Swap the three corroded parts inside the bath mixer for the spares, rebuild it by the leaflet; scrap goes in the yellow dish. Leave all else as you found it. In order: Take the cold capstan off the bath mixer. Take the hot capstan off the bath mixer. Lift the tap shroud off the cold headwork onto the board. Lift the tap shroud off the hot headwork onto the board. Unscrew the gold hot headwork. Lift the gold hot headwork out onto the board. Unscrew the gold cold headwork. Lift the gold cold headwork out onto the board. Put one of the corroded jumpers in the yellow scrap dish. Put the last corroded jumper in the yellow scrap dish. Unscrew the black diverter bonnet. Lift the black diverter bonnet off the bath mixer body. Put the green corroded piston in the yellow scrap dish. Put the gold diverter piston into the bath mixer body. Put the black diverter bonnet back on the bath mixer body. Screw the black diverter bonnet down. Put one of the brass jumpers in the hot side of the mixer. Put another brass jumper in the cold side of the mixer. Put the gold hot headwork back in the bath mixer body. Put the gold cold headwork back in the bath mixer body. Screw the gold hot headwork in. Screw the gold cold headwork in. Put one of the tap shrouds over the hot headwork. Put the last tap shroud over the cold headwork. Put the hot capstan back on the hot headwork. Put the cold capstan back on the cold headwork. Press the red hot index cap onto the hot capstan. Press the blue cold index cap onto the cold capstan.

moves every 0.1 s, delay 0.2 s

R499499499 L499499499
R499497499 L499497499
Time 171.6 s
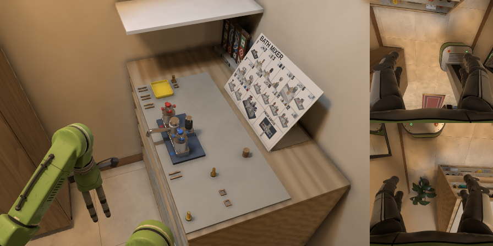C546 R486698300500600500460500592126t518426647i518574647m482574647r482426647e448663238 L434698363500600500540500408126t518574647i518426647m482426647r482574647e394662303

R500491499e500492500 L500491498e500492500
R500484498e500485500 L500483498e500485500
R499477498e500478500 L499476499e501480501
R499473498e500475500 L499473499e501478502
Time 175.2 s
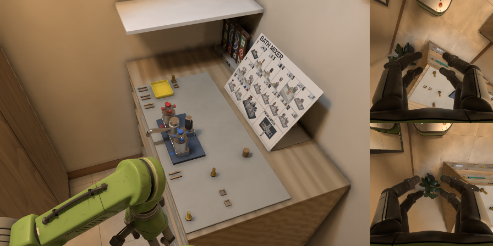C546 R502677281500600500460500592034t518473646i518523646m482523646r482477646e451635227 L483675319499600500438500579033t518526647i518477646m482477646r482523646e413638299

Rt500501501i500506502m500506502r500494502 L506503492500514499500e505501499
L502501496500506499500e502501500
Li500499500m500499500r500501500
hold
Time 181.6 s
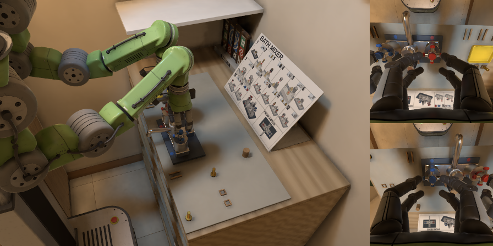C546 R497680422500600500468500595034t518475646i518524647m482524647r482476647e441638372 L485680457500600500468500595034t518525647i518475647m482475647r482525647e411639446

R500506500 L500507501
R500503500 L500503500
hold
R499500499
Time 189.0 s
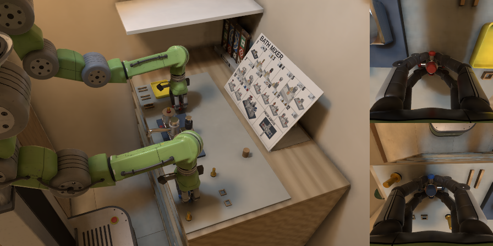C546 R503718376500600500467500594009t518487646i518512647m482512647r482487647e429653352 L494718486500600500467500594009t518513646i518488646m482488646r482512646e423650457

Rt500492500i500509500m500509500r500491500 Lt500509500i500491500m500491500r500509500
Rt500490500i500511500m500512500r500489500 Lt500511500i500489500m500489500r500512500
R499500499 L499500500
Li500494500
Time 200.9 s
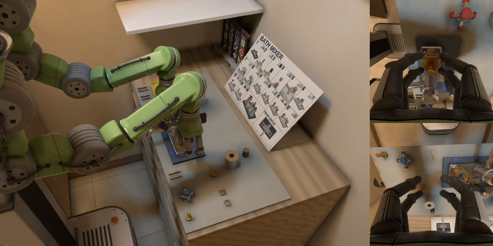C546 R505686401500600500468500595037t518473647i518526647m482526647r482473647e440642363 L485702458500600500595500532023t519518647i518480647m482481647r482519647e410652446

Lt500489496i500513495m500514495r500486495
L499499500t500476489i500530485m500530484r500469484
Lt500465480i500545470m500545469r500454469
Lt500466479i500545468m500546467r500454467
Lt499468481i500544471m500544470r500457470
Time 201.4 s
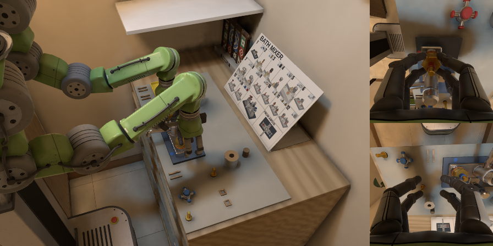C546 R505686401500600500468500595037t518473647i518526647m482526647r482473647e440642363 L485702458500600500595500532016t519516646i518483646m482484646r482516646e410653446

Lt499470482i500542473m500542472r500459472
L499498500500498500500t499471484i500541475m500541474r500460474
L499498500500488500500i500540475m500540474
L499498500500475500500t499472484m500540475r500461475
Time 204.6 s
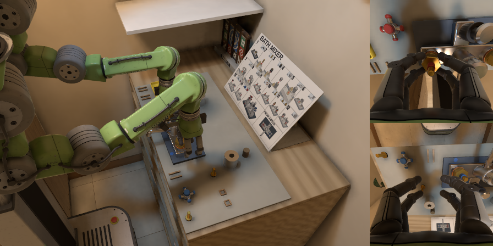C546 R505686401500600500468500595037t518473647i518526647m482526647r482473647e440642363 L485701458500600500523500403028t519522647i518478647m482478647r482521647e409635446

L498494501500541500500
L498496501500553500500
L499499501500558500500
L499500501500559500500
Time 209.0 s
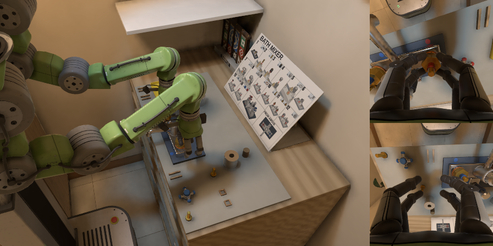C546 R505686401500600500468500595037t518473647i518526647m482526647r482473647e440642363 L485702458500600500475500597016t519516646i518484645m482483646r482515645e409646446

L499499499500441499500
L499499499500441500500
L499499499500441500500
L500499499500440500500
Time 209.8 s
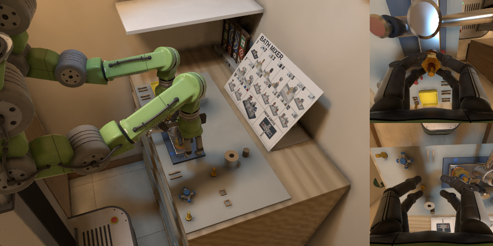C546 R505686401500600500468500595037t518473647i518526647m482526647r482473647e440642363 L485702458500600500409500459016t519516646i518484645m482483646r482515645e409639446

L499499499501441500500
L499499500500441500500e501498500
L499499500500443499500t500486494i500519492m500521491r500482492
L499499500500453500500t500495499i500507498m500507498r500494498e501499500
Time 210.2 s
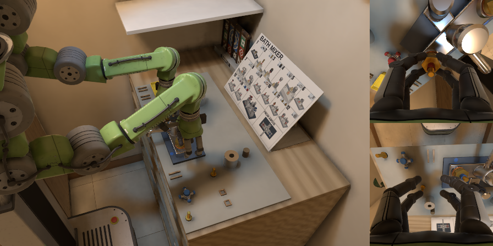C546 R505686401500600500468500595037t518473647i518526647m482526647r482473647e440642363 L485702458500600500473500404016t519516646i518484645m482483646r482515645e409637446

L499499500500465500500t500501500i500499500m500499500r500501500
L499500499500481500500t500501500i500499500m500499500r500501500
L499500499t500501500i500498500m500498500r500501500
L499497500t500502500i500498500m500498500r500502500
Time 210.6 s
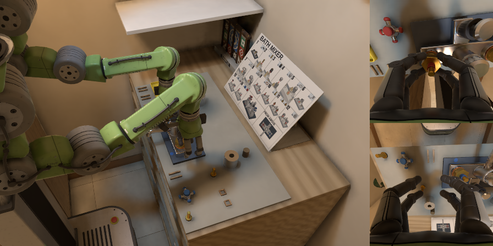C546 R505686401500600500468500595037t518473647i518526647m482526647r482473647e440643363 L485702458500600500525500403020t519518646i518482646m482481646r482517646e409636446

R499499500 L499495500500502500500t500506500i500495500m500495500r500506500
L499493501500512500500t499508500i500493500m500494500r500509500
L499493502500525500500t499506500r500507501
L498494502500540500500
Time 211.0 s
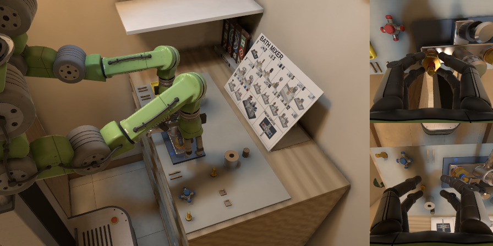C546 R505686401500600500468500595037t518473647i518526647m482526647r482473647e440643363 L485700458500600500519500402030t519524646i518478646m482477647r482522646e409636446

L498496501500553500500
L499498500500558500500
L499499500500559500500
L499500500500559500500
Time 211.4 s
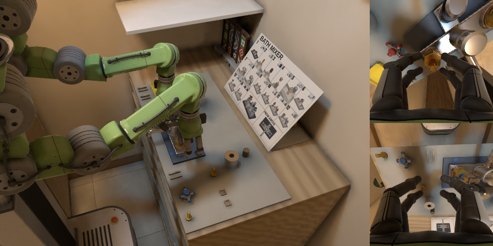C546 R505686401500600500468500595037t518473647i518526647m482526647r482473647e440643363 L485698459500600500450500413036t518527646i518474646m482474647r482526647e409637446

L499500500500559500500
L499499500500559500500
L499499499500559500500
L499500499500559500500i500500501
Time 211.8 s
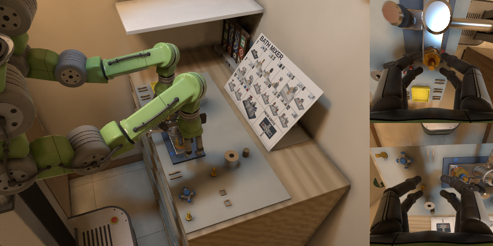C546 R505686401500600500468500595037t518473647i518526647m482526647r482473647e440643363 L485699459500600500402500482036t518527646i518474646m482474647r482526647e409641446

L499500500500558500500
L499499500500559500500
L499499499500559500500
L499499499500559500500
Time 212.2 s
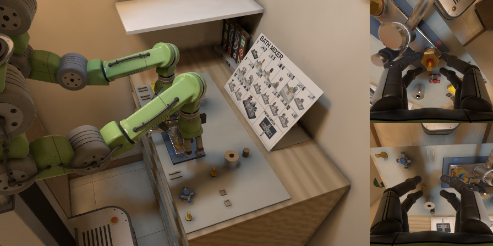C546 R505686401500600500468500595037t518473647i518526647m482526647r482473647e440643363 L485699459500600500430500572037t518527646i518474647m482474647r482526647e409644446

L499500500500559500500
L499500500500559500500
L499499500500559500500
L499499499500559500500
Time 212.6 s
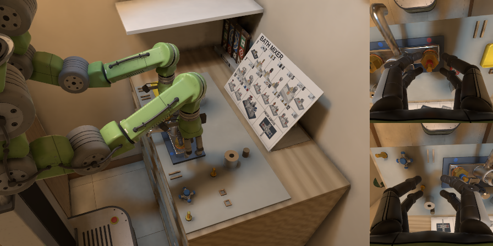C546 R505686401500600500468500595037t518473647i518526647m482526647r482473647e440643363 L485699459500600500511500599037t518527646i518474647m482474647r482526647e409647446

L499500500500558500500
L499499499500559500500
L499499500500559500500
L499499499500559499500
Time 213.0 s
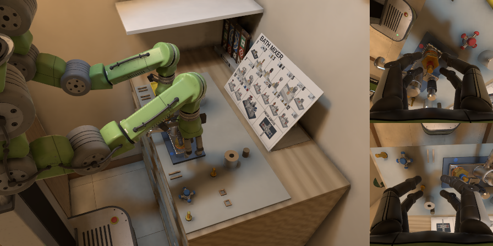C546 R505686401500600500468500595037t518473647i518526647m482526647r482473647e440643363 L485699459500600500576501565037t518527646i518474647m482474647r482526647e410650446

L499500500500557499500
L499503498500547500500
L500505497501534500500t500498500i500504500m500503500r500497500
L500506497500518500500t500492500i500506500m500508500r500491500
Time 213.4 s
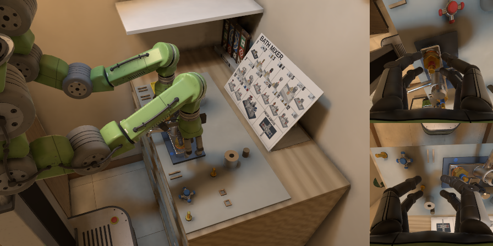C546 R505686401500600500468500595037t518473647i518526647m482526647r482473647e440643363 L485699459500600500600500490037t518527646i518474647m482474647r482526647e411653446

L500506498t500490500i500506500m500505500r500495500
L499504499500501500500t500496500i500506500m500505500r500495500
Lt500499500i500503500m500502500
Lt500489496i500518493m500518493r500481493
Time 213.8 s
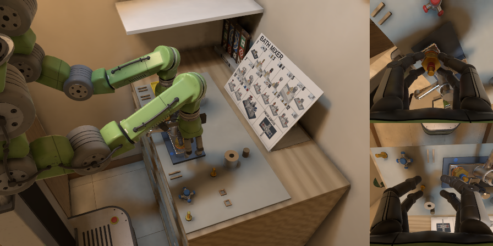C546 R505686401500600500468500595037t518473647i518526647m482526647r482473647e440643363 L485702458500600500596500474022t518519647i518480647m482480647r482520647e411655446

Lt500481492i500527487m500528487r500472487
L499500500500498500500t500479490i500529484m500530485r500471485
L499499500500488500500t500481491i500526487m500526487r500475487
L499499500500474500500t500483492i500524488m500525488r500477489
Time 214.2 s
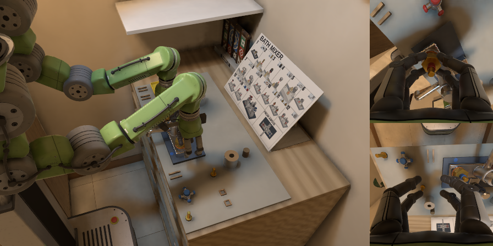C546 R505686401500600500468500595037t518473647i518526647m482526647r482473647e440643363 L485702458500600500597500475016t519517646i518484646m482483645r482515645e411655446

L499498500500459499500t500484493i500523489m500524489
L499498500500448500500
L499498500500442500500t499483492i500525488m500526488r500476488
L499498500501441500500t499480491i500528486m500529486r500473486
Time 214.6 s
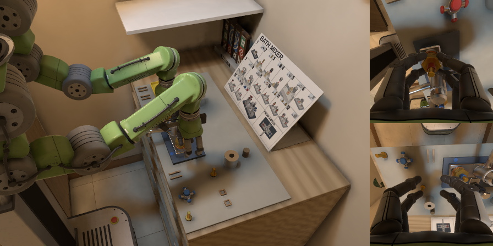C546 R505686401500600500468500595037t518473647i518526647m482526647r482473647e440643363 L485702458500600499596500529016t519517645i518484646m482483645r482515645e410653446

L499499499501441500500t499478489i500531483m500532483r500470483
L499498499500441500500t500477488i500532482m500533482r500468482
L499498499500441500500
L499498500500440500500
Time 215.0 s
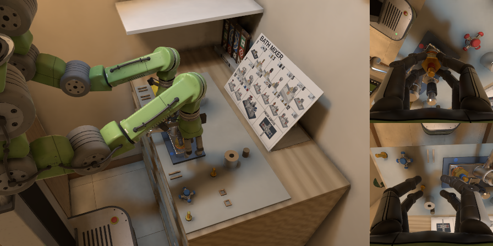C546 R505686401500600500468500595037t518473647i518526647m482526647r482473647e440643363 L485702458500600500539500592016t519516645i518485645m482484645r482515645e409649446

L499498499500441500500r500469483
L499498499500441500500e501495500
L499498499500441500500
L499498499500441500500r500468482
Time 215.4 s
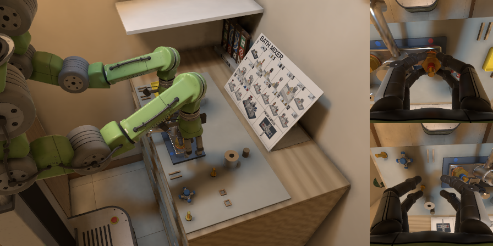C546 R505686401500600500468500595037t518473647i518526647m482526647r482473647e440643363 L485702458500600500455500589016t519516645i518484645m482484645r482515645e409646446

L499498499500441500500
L499498499500441500500
L499498499500441500500
L499498499500440500500
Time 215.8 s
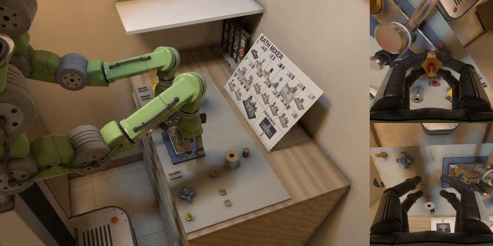C546 R505686401500600500468500595037t518473647i518526647m482526647r482473647e440643363 L485702458500600500403500523016t519516645i518485645m482484645r482515645e409642446

L499498499500441500500
L499498499500441500500
L499498499500441500500e501494500
L499498499500441500500e501500500
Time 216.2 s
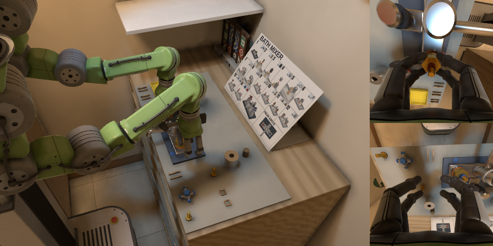C546 R505686401500600500468500595037t518473647i518526647m482526647r482473647e440643363 L485702458500600500420500440016t519516645i518484645m482484645r482515645e409638446

L499498499500441500500
L500498499500442500500t499482492i501525488m501526488r501475488
L500498499500453500500t500494498i500509497m500509497r500491497
L499498499500466499500t500501500i500499500m500499500r500501500
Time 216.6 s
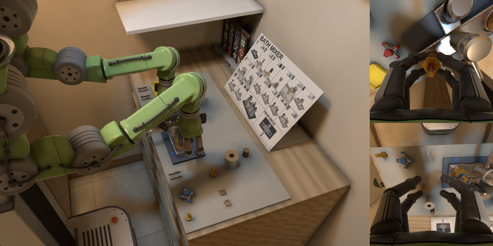C546 R505686401500600500468500595037t518473647i518526647m482526647r482473647e440643363 L485702458499600500503500400016t519516645i518484646m482483645r482515645e409636446

L499499500500482499500t500501500i500499500r500501500
L499499500500493500500t500501500i500499500m500499500r500501500
L499497499t500502500i500498500m500499500r500502500
L499495500500502500500t500505500i500493500m500495500r500506500
